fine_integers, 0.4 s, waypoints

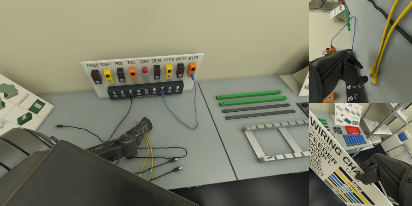R 287 -727 1273, -16 11 -98, 83 -52 -19, 0, tips 12 34 104, 17 44 105, 4 43 104, -11 41 102, -23 41 92. L 397 209 887, 52 53 -67, -73 69 -3, 14, tips 12 -21 104, 13 -57 106, 5 -36 62, -8 -34 55, -18 -33 50. Base. Head 23 54. Camera 118 26 1533, 53 23 -81, 39 -92 0
28748,-72654,127271,-25941,-14384,1291,0,1217,3372,10390,1720,4381,10497,361,4284,10403,-1126,4063,10183,-2322,4114,9166,39673,20896,88680,-9403,21367,3788,1357,1224,-2058,10426,1291,-5723,10552,527,-3628,6231,-834,-3394,5512,-1828,-3260,5007,0,0,0,4005,9509

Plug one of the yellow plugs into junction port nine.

28726,-72651,127346,-25943,-14384,1297,0,1228,6372,8693,1597,2358,9385,381,3572,9958,-927,3648,10024,-2231,4092,9157,40390,21174,87069,-9408,21363,3789,1362,1214,-2064,10425,1282,-5704,10547,524,-3626,6236,-846,-3379,5352,-1722,-3199,4934,20,16,6,4000,9509
